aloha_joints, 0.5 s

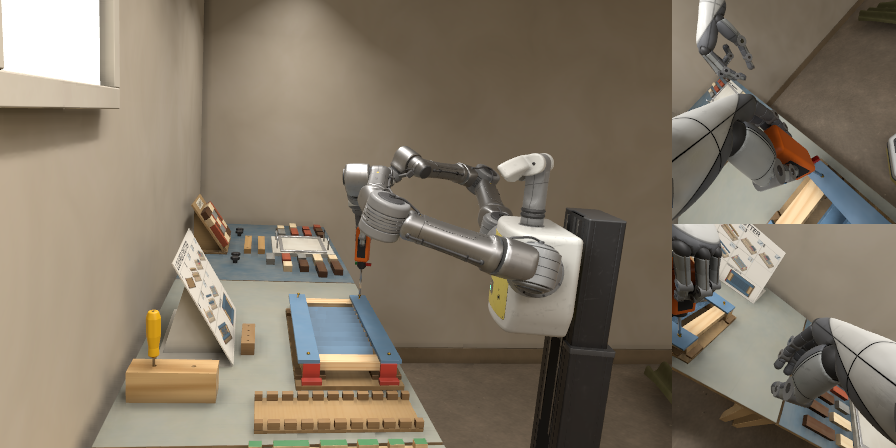R joints 93 112 -69 133 99 -65 35, 492 -400 1137, 0 0 -100, 98 21 0, 18, tips 16 34 134, 26 68 135, 7 68 135, -11 43 71. L joints 101 30 -64 99 111 -65 -7, 513 -165 1095, -2 4 -100, 14 99 4, 36, tips 14 -24 134, 25 -75 135, 7 -76 135, -10 -73 131. Torso joints 634. Base. Camera 484 1606 1475, 7 -98 -18, -99 -8 6
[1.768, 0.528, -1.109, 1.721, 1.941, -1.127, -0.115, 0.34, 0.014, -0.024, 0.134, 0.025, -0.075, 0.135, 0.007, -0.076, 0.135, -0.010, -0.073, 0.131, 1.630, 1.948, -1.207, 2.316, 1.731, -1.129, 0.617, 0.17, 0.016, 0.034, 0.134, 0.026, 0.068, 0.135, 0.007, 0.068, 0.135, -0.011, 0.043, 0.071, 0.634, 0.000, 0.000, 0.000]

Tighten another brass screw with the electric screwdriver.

[1.758, 0.523, -1.114, 1.720, 1.941, -1.133, -0.136, 0.20, 0.015, -0.064, 0.119, 0.022, -0.051, 0.127, 0.006, -0.063, 0.131, -0.010, -0.067, 0.130, 1.631, 1.946, -1.206, 2.314, 1.732, -1.132, 0.617, 0.18, 0.016, 0.034, 0.135, 0.026, 0.068, 0.135, 0.007, 0.068, 0.135, -0.011, 0.043, 0.071, 0.634, 0.000, 0.000, 0.000]
